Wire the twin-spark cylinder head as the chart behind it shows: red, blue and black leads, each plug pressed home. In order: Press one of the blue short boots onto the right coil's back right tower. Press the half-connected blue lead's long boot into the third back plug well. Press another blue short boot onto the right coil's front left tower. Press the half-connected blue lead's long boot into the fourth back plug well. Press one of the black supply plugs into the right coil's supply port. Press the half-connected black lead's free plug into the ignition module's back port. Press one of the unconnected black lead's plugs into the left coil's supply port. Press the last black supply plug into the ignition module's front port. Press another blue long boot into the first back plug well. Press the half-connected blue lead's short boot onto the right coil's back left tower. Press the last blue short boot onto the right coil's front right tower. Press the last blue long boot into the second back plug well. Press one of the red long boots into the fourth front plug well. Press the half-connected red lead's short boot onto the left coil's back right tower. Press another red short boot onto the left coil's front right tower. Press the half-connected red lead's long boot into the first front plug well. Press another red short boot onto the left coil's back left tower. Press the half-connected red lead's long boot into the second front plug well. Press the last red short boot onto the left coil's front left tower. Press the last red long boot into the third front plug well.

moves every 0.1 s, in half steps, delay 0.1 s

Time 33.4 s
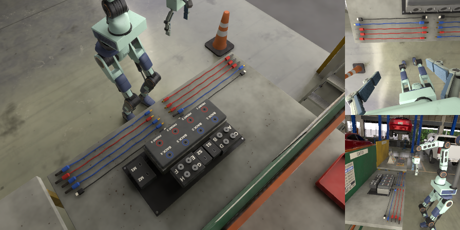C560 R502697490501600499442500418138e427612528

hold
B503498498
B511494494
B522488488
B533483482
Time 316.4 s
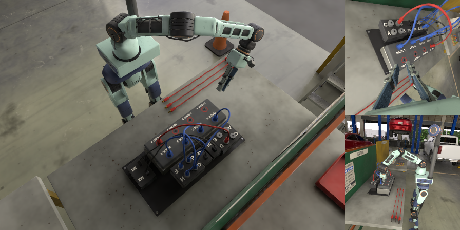C560 R557730422461578451436439453024e508645428

R464506518515476521500
R462508514515474521500
R460510511515474521500e489486493
R457512510515476521500e489480502
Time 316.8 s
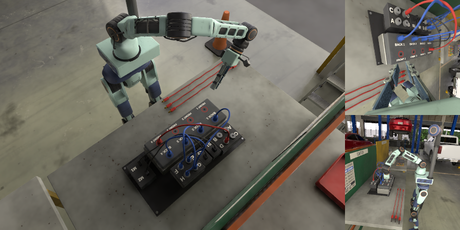C560 R549731425459578453457437435024e505643425

R457512510515476521500
R458512508515476521500
R459514507515476521500
R457518506514476522500
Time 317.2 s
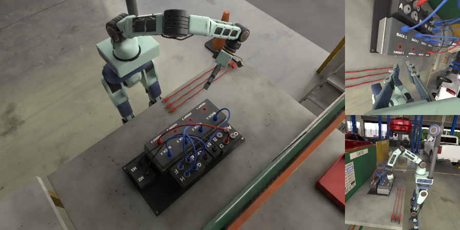C560 R539733427456577453481441422024e503640424

R454518505514476522500
R454518503515476521500
R454520498515476521500
R451524497517476523500
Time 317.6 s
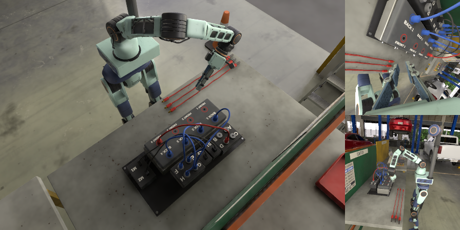C560 R529737428453575453505449414024e500641421

R450528496517476523500
R450528496517476523500
R451528497515478524500
R453534496515476524500
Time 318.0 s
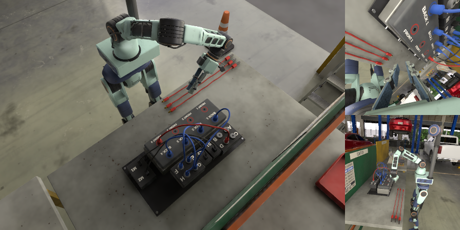C560 R518742426449572453529463412024e498643416

R454538494515476521500
R453544492515478521500
R453550489517478523500
R459562490517478523500
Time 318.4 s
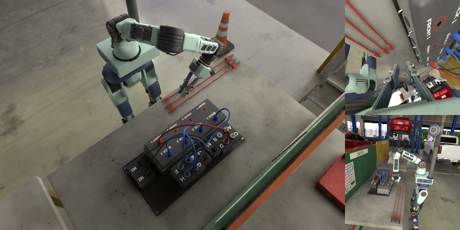C560 R508750424446569452550480416024e498649412

R462570493515480521500
R472570496511484514500e510558486
R482562497508490509500
R489546497505494504500
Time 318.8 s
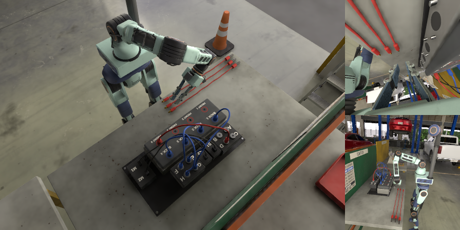C560 R501762422443566451563496422024e500661409

R495534496
R499516498
hold
hold
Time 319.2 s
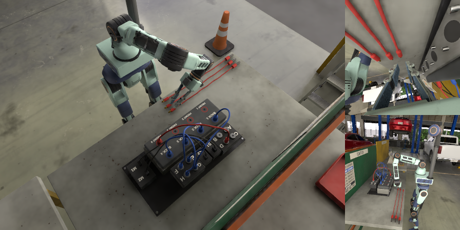C560 R499772422443566451566500425024e502666408

R499506503
R499514503501502502500
R500524500
R500528500
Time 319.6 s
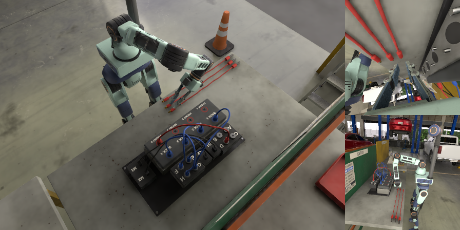C560 R499773422443566451566500425024e502668409

R501530502
R501528502
R500526500499502498500
R500520500
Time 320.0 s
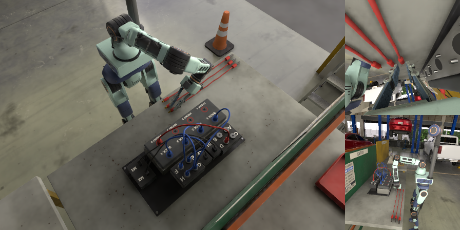C560 R499779422442565451565501424024e504672409

R498514501
R498510501
R498506501
hold
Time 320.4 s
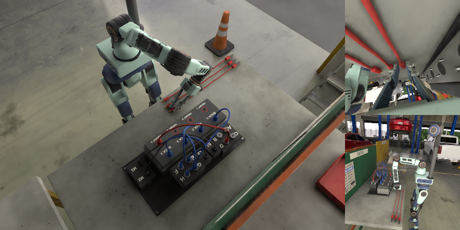C560 R499783422442566452564500423024e505675410

hold
R500500500500500500490
R500500500500500500490
R500500500500500500490
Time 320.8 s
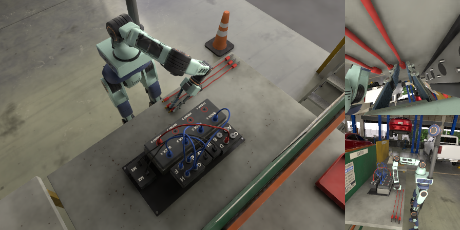C560 R499783422442566451564500424021e505675410

R500500500500500500490
hold
hold
hold
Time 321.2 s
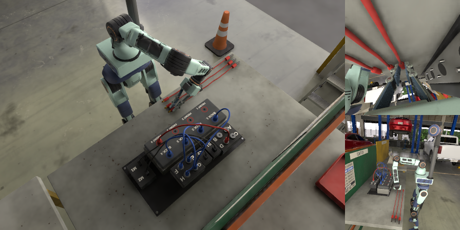C560 R499783422442566451564500424017e505675410

hold
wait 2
R502490499502500499500
R503478501502500496500
R503464501500502493500e482468486
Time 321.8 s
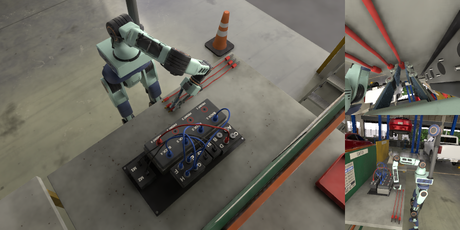C560 R499782422443566452564500424016e504674410

R503452501500504488500
R506440501499506484500
R507434500499508479500
R507434500499510475500
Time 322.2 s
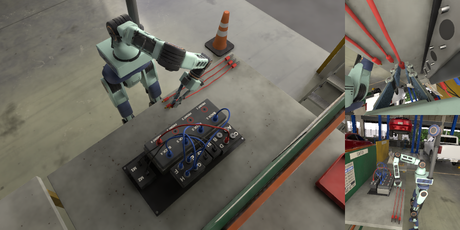C560 R500771423449572453562493422016e499664407

R506436499497510473500
R505440497497510473500e448432488
R505444497497512473500e443438488
R504450495496512472500
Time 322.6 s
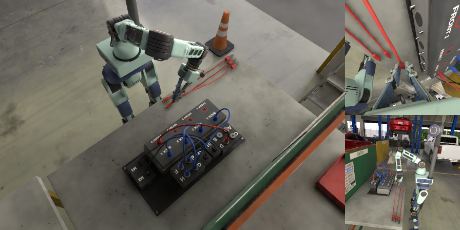C560 R501757423462581455553479418016e488647404

R504454495496512472500
R506456494498512471500
R507460493499514472500
R507462493499514472500
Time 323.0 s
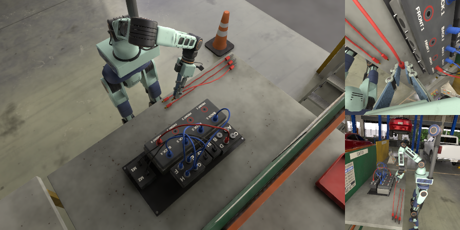C560 R502749422475586456541468415016e475634404

R509466492499514472500e441462504
R511468488499514472500e442468501
R513472487499516472500
R511476488501516471500
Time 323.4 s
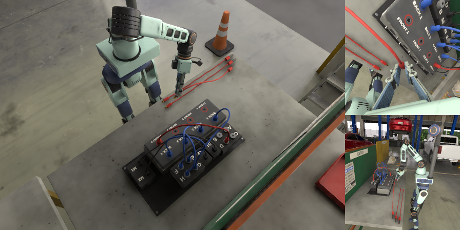C560 R504741420491590457521460411016e462625405

R511476488501514471500
R512478485501514471500
R514480484502516473500
R515484483502516473500
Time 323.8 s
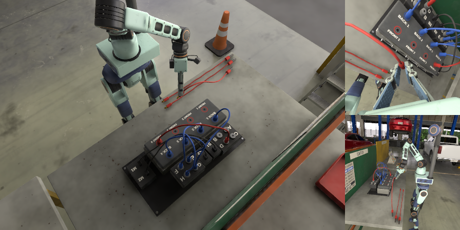C560 R506737418504590458504457410016e450619407

R514486482504516472500
R516488481505516474500e454502494
R520490478505516474500
R521492477505516474500
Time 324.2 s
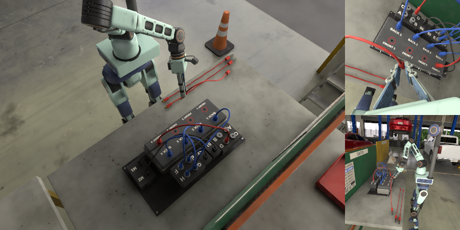C560 R511734414518589459482462409016e440617408

R523492476504518472500
R524494474505518474500
R528496469506518472500e470522479
R532498464507518474500e473530472
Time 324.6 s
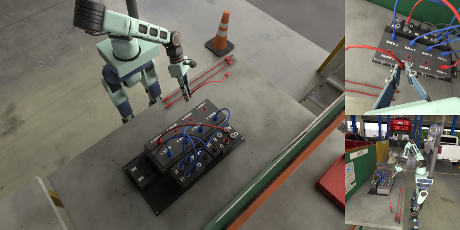C560 R516733408530586458464470412016e434619406

R535500462507518474500e482534471
R540504458507518474500e488538470
R544506454507516477500e495542465
R546510450506514480500e502544466
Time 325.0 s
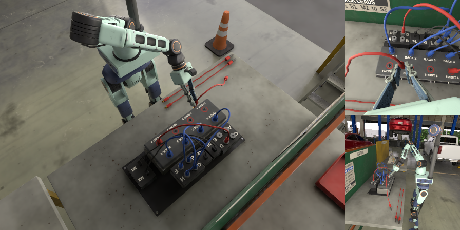C560 R525734400540581458447483417016e430626400

R548512449506514482500e507544470
R549512450505510485500e514542473
R551512449504508488500e519540474
R549514450502506492500e520538476
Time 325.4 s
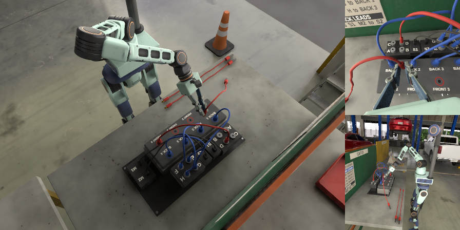C560 R536737388546578458438494422016e431636393

R548516451502504492500e521538480
R545516455e523532483
R541514460501502494500e522530486
R537516465e521528489
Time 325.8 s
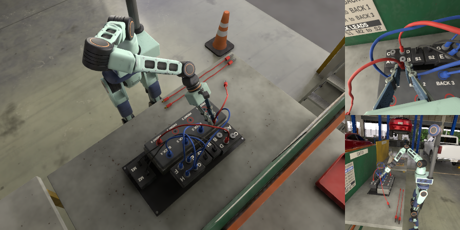C560 R546740378548576457436498423016e436643388

R530516472e520524490
R522516479
R520514483
R514512489
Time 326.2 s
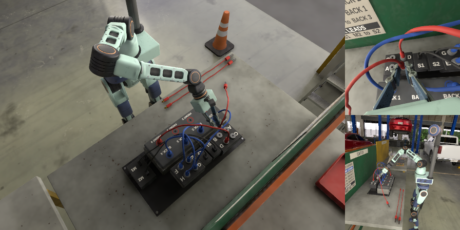C560 R552744372549576457435499424016e441648386

R507510493
hold
hold
R500500500
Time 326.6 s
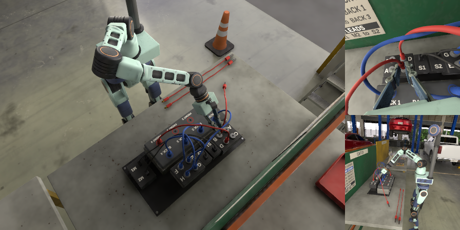C560 R554746370549576457435499424016e443650386

hold
hold
hold
hold
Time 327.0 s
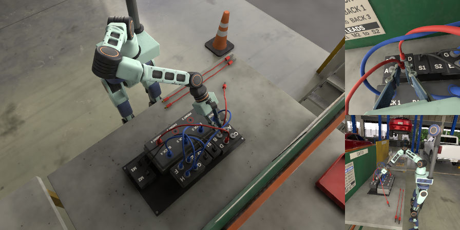C560 R554746370549576457435499424016e443650386

hold
hold
hold
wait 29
R500500500501500497500
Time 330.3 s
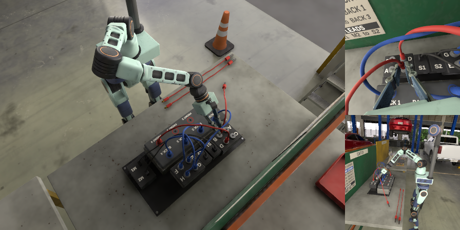C560 R554746370549576457435499424016e443650386

R501502502500500496500
R500504500500500496500
R502504499
R502506499499498498500
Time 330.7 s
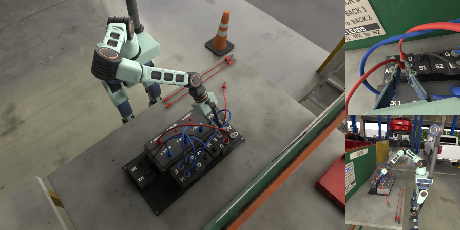C560 R554746371551575457435500424016e442652385

R500506500
R498506501
R500506500
R500508500
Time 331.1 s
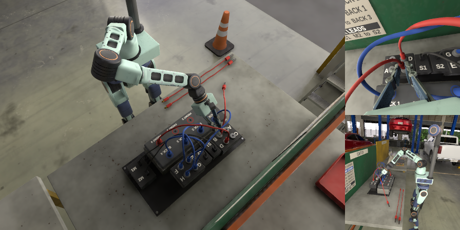C560 R554748371552574457436500423016e442653385

R499510498
R499510498
R500510500e500512496
R500512500e500514496
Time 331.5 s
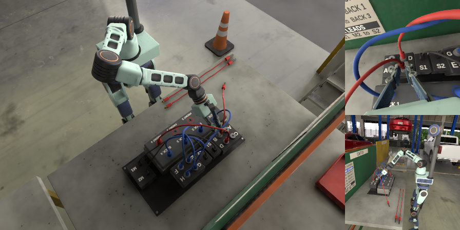C560 R554749370552574457436500423016e442654384

R500514500
R500514500
R500514500
R499516498
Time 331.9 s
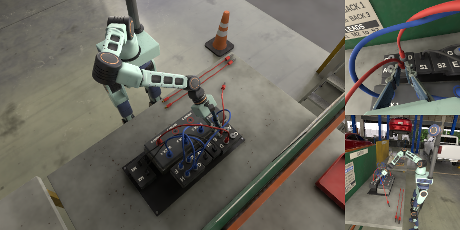C560 R554751370552574456436500423016e442656384

R499518498
R499522498
R500524500
R500528500
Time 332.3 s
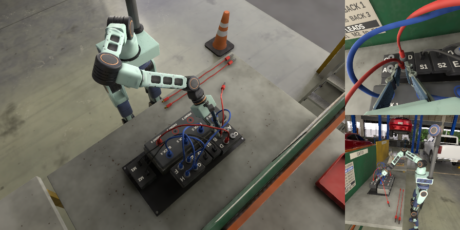C560 R554752371553573456436500423016e442657383

R500526500
R500528500
R500532500
R503504498501500502500
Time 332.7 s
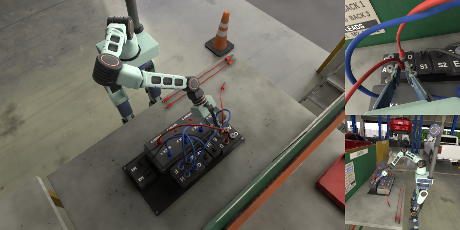C560 R554752370553572456436500423016e443658383

R502504499504500502500
hold
hold
hold
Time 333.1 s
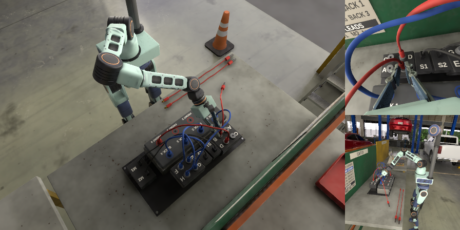C560 R554752370552573456436500423016e443657383

hold
R500502500504502502500
R500500500
R498498501501500502500
R498496501
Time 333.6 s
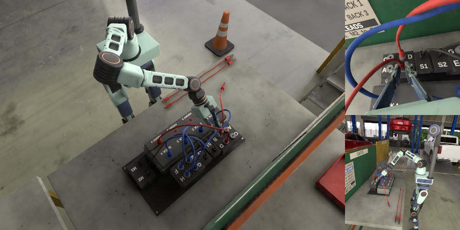C560 R554752370551574457435500424016e443656384

hold
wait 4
R498500501500500500515
R498504501500500500513
hold
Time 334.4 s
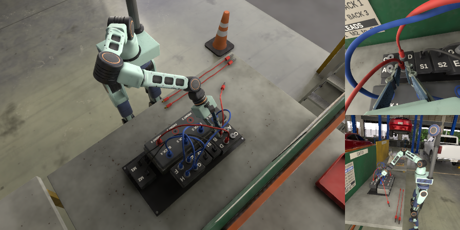C560 R554752370552574457436500423017e443655384

R500500500
R493492504
R485482510e482490502
R478470514
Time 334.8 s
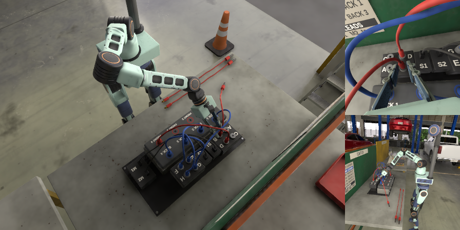C560 R554752370551574457436500423030e443655384

R472462520
R466452528
R459444537503500501500e460448523
R456442539506502501500e456446528
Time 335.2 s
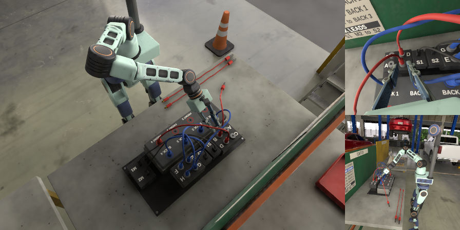C560 R548744375552574457436500423030e437647387

R454442540507504500500e457444534
R455446545511504503500e458444538
R456450551517506504500e457446541
R457458555521510503500e461454539
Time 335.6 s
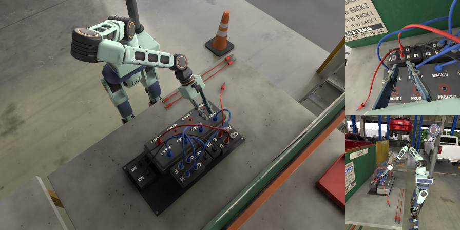C560 R538731385550577460434504425030e427635394

R462466559526512505500e464466532
R472474560531514504500e473480521
R484480557531514504500e486494508
R496488557531516504500e499502498
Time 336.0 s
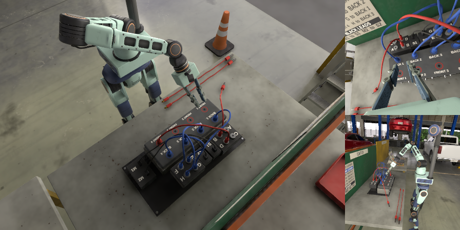C560 R530724396546583469429514431030e419628401

R503494557531516504500e512506493
R510498557530516503500e519508488
R513500555528518504500e525508487
R516504552529518505500
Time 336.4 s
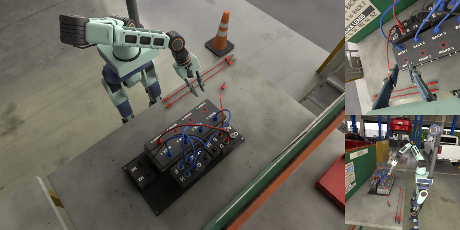C560 R530721411540590485420527447030e421628400

R522506550529518505500
R525510548526518505500
R526514550528520506500
R531518549526520507500
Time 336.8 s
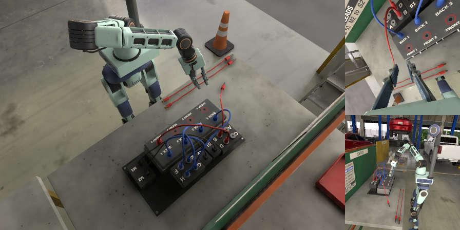C560 R535722423536593499412533465030e428630397

R532522548526520507500
R535526549526520507500
R538528549526520507500
R542532549524520508500
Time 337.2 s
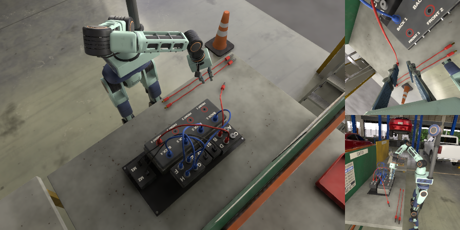C560 R541725432532594511407533484030e440634394

R546536547524520508500
R548542543524520508500
R549546540522520510500
R550550539520520509500
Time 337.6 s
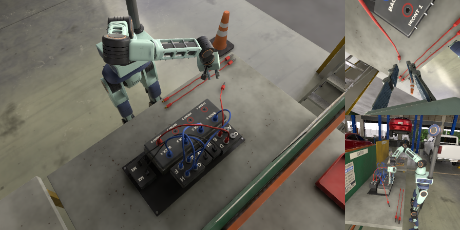C560 R553733444527593526404526506030e455642391

R550552539520520509500
R548556536517518508500
R549562533517516508500
R543564527516512507500
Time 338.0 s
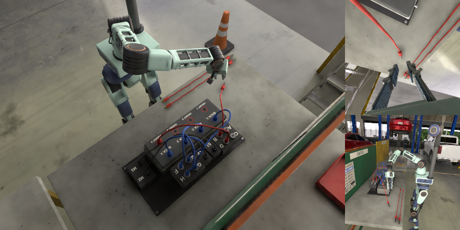C560 R563743451525590535404518522030e470652391

R535566523512510504500
R525560517508508502500
R517552513506506501500
R510540505
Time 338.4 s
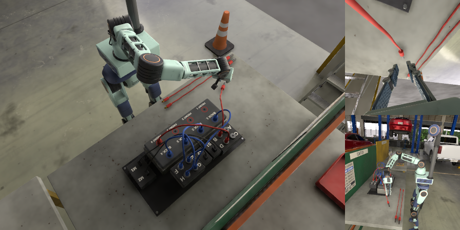C560 R572759457523587543406509532030e480665392

R506530501
R500516500
hold
R499500498500502500500
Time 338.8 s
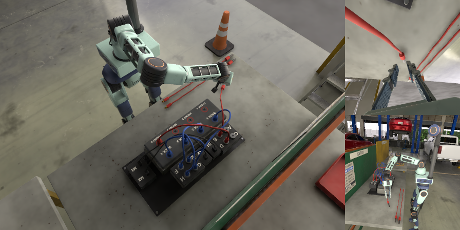C560 R574765458523587544406508534030e482670392

hold
hold
hold
R501504502
R502512503
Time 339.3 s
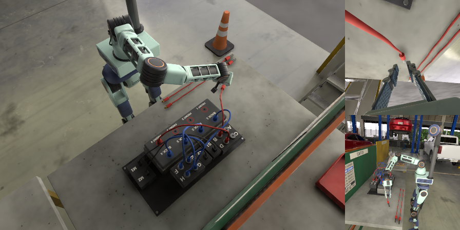C560 R574765458524587543406508534030e482670392

R501520506499500498500
R501526506
R503528508499498498500
R504528507
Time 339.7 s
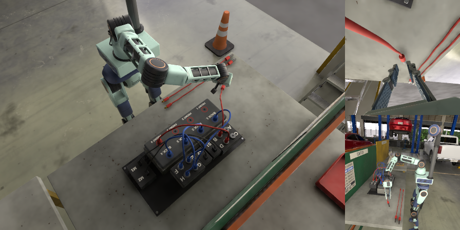C560 R574769459524587543406509534030e483672392

R504530507
R503528505
R502524503
R502520503
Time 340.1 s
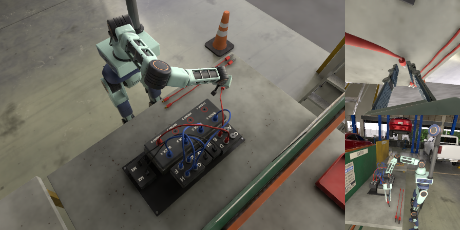C560 R575775460524587543406510533030e485676393

R502516503
R501512502
hold
hold
